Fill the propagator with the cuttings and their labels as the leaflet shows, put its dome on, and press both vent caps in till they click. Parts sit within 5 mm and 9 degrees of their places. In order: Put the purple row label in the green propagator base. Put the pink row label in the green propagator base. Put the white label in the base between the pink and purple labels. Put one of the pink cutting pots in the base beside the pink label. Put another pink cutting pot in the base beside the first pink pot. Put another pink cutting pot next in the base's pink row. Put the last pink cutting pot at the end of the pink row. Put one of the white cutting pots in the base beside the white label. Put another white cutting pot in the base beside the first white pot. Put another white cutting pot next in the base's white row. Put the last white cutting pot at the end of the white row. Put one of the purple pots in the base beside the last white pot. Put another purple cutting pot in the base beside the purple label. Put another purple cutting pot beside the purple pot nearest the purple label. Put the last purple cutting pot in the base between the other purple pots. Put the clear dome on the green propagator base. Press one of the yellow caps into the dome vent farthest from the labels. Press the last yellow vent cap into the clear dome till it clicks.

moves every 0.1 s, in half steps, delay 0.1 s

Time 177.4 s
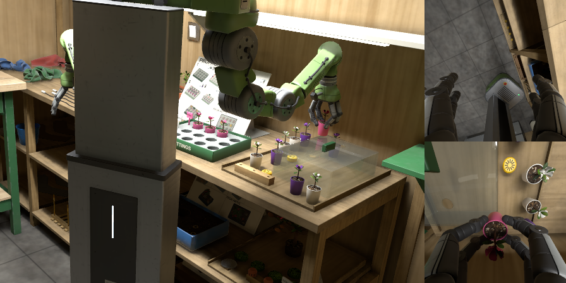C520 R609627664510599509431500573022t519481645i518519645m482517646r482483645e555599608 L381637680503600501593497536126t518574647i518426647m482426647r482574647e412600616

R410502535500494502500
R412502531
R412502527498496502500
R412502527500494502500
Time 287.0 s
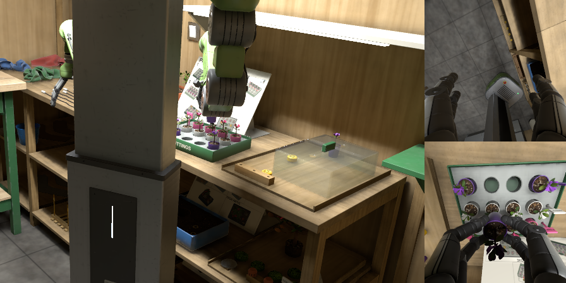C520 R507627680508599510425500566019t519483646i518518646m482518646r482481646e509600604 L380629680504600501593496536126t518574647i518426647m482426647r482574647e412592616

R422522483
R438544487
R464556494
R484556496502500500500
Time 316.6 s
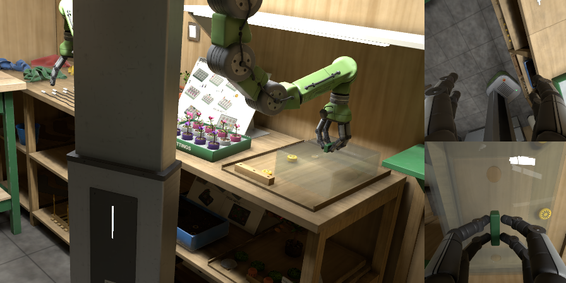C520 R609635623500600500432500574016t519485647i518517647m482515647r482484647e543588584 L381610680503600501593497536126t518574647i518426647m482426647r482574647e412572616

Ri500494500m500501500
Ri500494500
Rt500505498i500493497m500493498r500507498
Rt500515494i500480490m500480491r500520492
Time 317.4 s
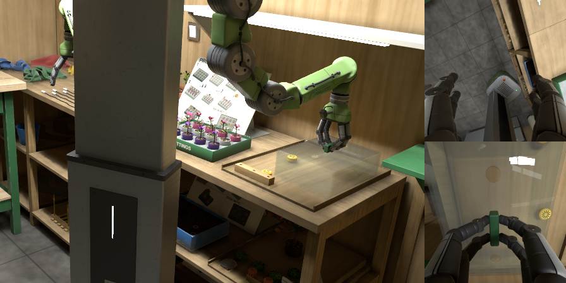C520 R609635623500600500432500574010t519486646i518511646m482511646r482486646e543588584 L381610680503600501593497536126t518574647i518426647m482426647r482574647e412572616

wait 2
R500490498
R498480496
R494468496
R486464492
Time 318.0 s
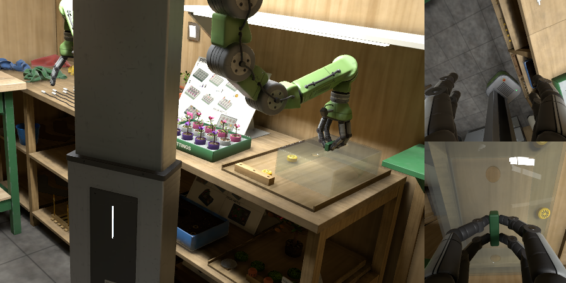C520 R609633622500600500432500574010t519486646i518511646m482511646r482486646e543588584 L381610680503600501593497536126t518574647i518426647m482426647r482574647e412572616

R470468484
R454478476
R444484471
R440484475
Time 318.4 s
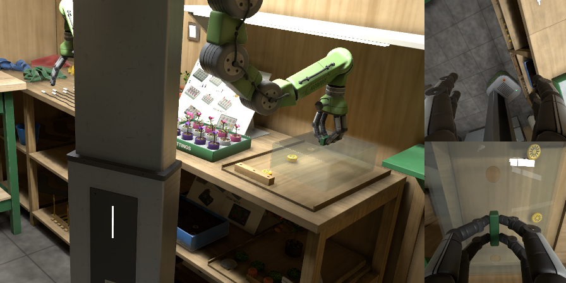C520 R602627619500600501432500574010t519486646i518511646m482511646r482486646e539587581 L381610680503600501593497536126t518574647i518426647m482426647r482574647e412572616

R440478487
R444472501
R448466511498492500500
R452464518498482502500
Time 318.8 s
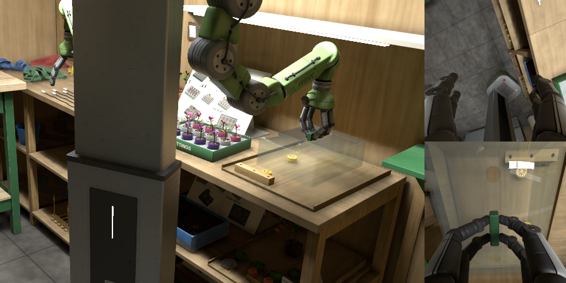C520 R591623617500600501432500573010t519486646i518511646m482511646r482486646e530587577 L381610680503600501593497536126t518574647i518426647m482426647r482574647e412572616

R454464520500474502500
R454464520500468502500
R452466522500464500500
R450468523500464500500
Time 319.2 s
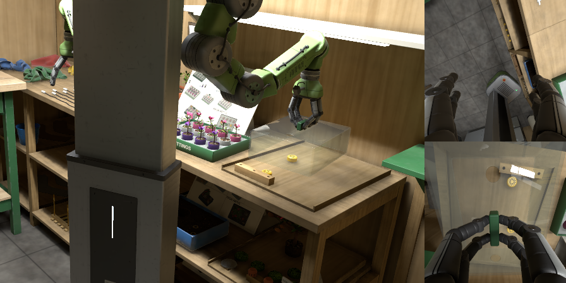C520 R581616622500600500419500559010t519486646i518511646m482511646r482486646e525582575 L381610680503600501593497536126t518574647i518426647m482426647r482574647e412572616

R450472525500464502500
R450476529500464502500
R448482533500464502500
R448486535500464500500
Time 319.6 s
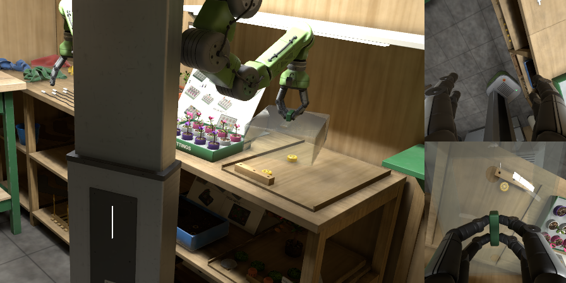C520 R570611628500600500407500536010t519486646i518511646m482511646r482486646e521577574 L381610680503600501593497536126t518574647i518426647m482426647r482574647e412572616

R448492537500466500500
R450494537502466502500e490478500 Le500502500
R450496539502464502500
R450496539502464502500
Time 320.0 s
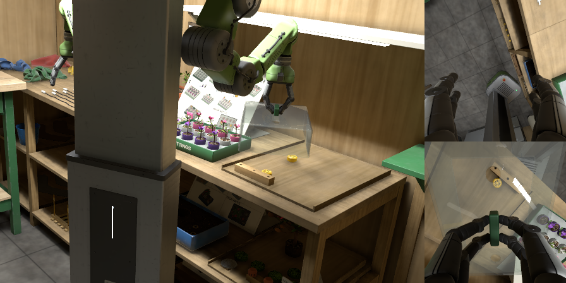C520 R559609636500600500401500511010t519486646i518511646m482511646r482486646e519574575 L381610680504600501593496536126t518574647i518426647m482426647r482574647e412572616

R450498539500464500500
R452496542500466500500
R454498542502466500500
R456498540502466502500
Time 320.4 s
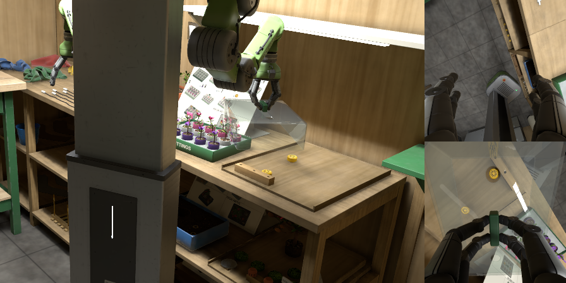C520 R549609645500600499401500486010t519486646i518511646m482511646r482486646e518572577 L381610680503600501593496536126t518574647i518426647m482426647r482574647e412572616

R454498540502464502500
R452496542502464500500
R452496540500464500500t500523488i500468480m500468481
R454496540500466500500
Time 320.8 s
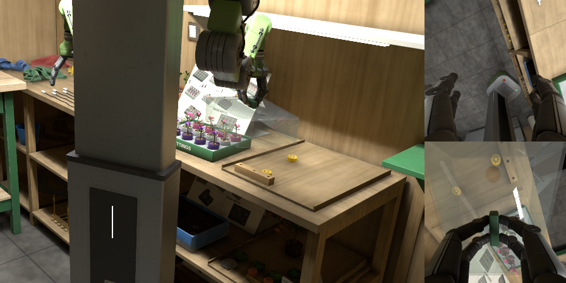C520 R539609654500600500408500461010t519486646i518511646m482511646r482486646e518571582 L381610680503600501593497536126t518574647i518426647m482426647r482574647e412572616

R454496538502466502500
R454496538502464502500
R456496540502464500500
R456496540502466500500
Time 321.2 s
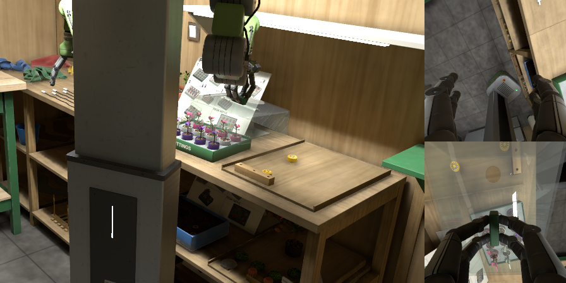C520 R529609662500600499421499439010t519486646i518511646m482511646r482486646e517570588 L380610680504600501593496536126t518574647i518426647m482426647r482574647e412572616

R454498540502470500500
R452498538502478500500
R450498537502488500500
R452498538
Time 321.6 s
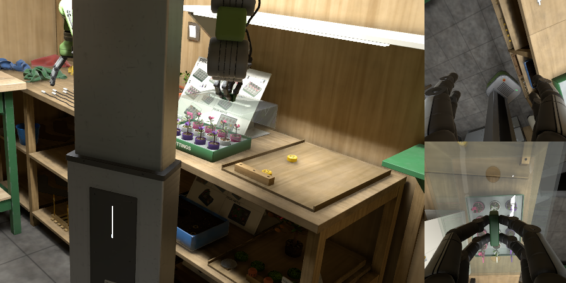C520 R519610670500600500434500425009t519486646i518511646m482511646r482486646e515569595 L380610680503600501593496536126t518574647i518426647m482426647r482574647e412572616

R452498540
R454498540
R454496540500500502500
R456496540
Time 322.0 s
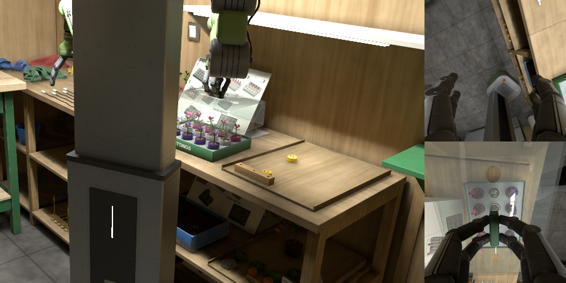C520 R508610679500600499434500425009t519486646i518511646m482511646r482486646e512569603 L380610680504600501593496536126t518574647i518426647m482426647r482574647e412572616

R460496536
R466498528
R476496520
R484496512
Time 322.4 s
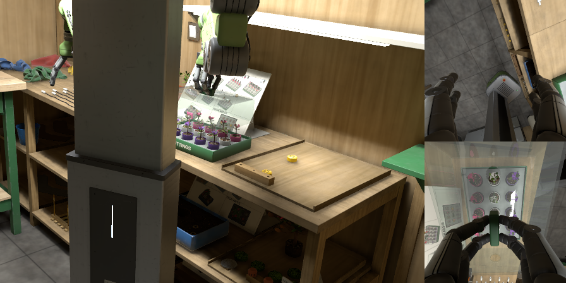C520 R500610686500600499434499425009t519486646i518511646m482511646r482486646e509567611 L380610680504600501593496536126t518574647i518426647m482426647r482574647e412572616

R494496504
R500496498502500500500
R502494498
hold
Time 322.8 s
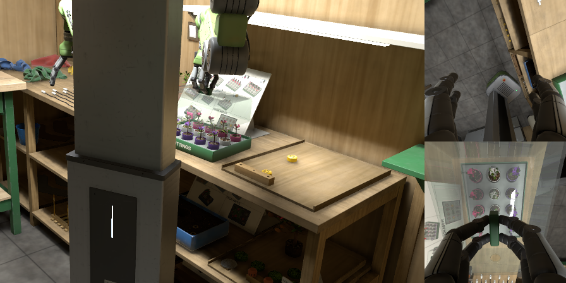C520 R499610688500600500434500425009t519486646i518511646m482511646r482486646e508567613 L380610680504600501593496536126t518574647i518426647m482426647r482574647e412572616

hold
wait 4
R502498496
R502500496
R502502496
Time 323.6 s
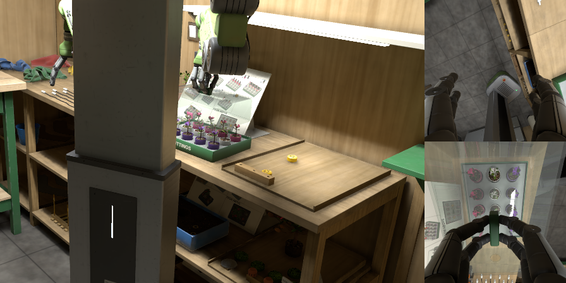C520 R499610688500600500434500425009t519486646i518511646m482511646r482486646e508567613 L380610680504600501593496536126t518574647i518426647m482426647r482574647e412572616

R502504496
R502506496i500468481m500468480r500533481
R500508496
R500508496
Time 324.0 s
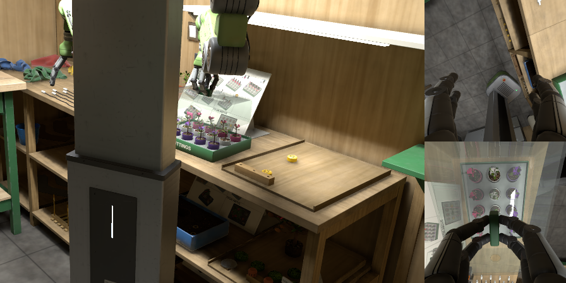C520 R499612688500600500434500425009t519486646i518511646m482511645r482486646e508568612 L380610680504600501593496536126t518574647i518426647m482426647r482574647e412572616

R500508494
R502510494
R502510496
R502510498
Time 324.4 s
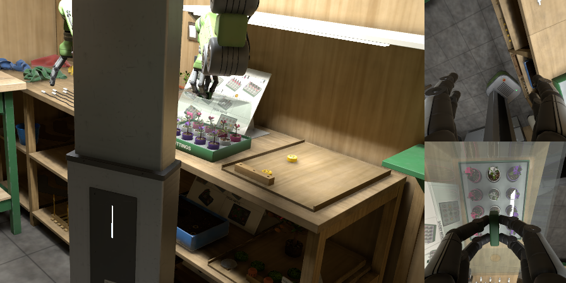C520 R499614687500600500434500425009t519486646i518511646m482511645r482486646e508569612 L380610680504600501593496536126t518574647i518426647m482426647r482574647e412572616

R500508498
R500508496
R502508498
R502508498
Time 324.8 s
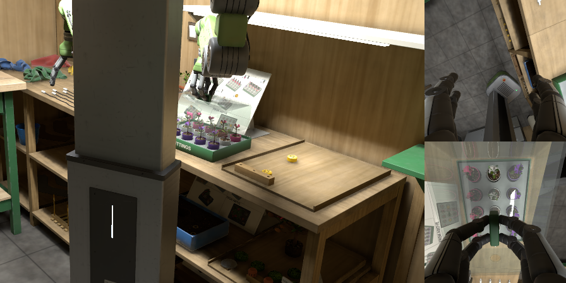C520 R499617687500600500434500425009t519486646i518511646m482511645r482486646e508570612 L380610680504600501593496536126t518574647i518426647m482426647r482574647e412572616

R500506498
R500506496
R500508496
R502510498
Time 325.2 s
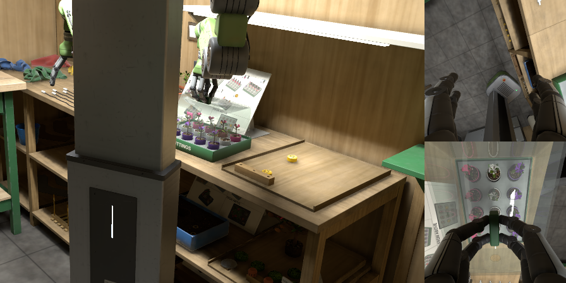C520 R499619687500600500434500425009t519486646i518511646m482511645r482486646e508572611 L380610680504600501593496536126t518574647i518426647m482426647r482574647e412572616

R502510498
R502508496
R502508494
R504508494
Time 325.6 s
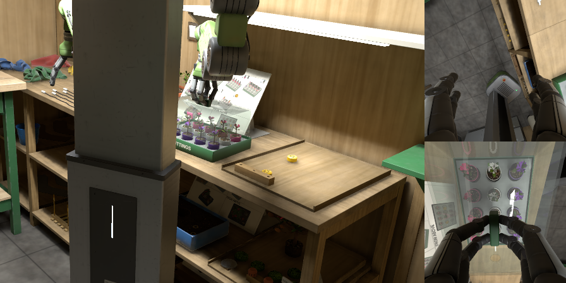C520 R499621687500600500434500425009t519486646i518511646m482511645r482486646e508573611 L380610680504600501593496536126t518574647i518426647m482426647r482574647e412572616

R504506496
R504506496
R504506496
R504508494
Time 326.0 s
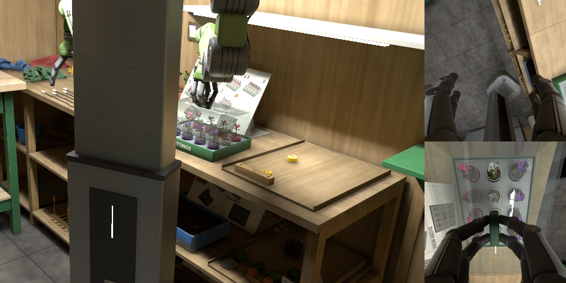C520 R499623687500600500434500425009t519486646i518511646m482511645r482486646e508574611 L380610680504600501593496536126t518574647i518426647m482426647r482574647e412572616

R502506496i500469482
R500504496
R500502496
hold
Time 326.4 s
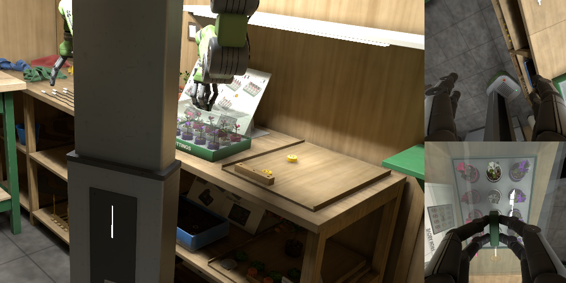C520 R499625687500600500434500425010t519486646i518511646m482511645r482486646e508575610 L380610680504600501593496536126t518574647i518426647m482426647r482574647e412572616

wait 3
R500498498
R500500498
R500502496
R502502496
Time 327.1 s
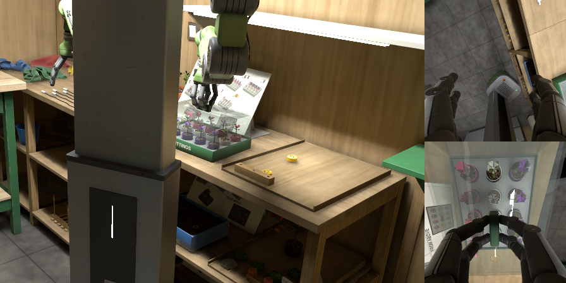C520 R499626687500600500434500425009t519486646i518511646m482511645r482486646e508575610 L380610680504600501593496536126t518574647i518426647m482426647r482574647e412572616

R502502496
R502502496
R502504496
R502506498
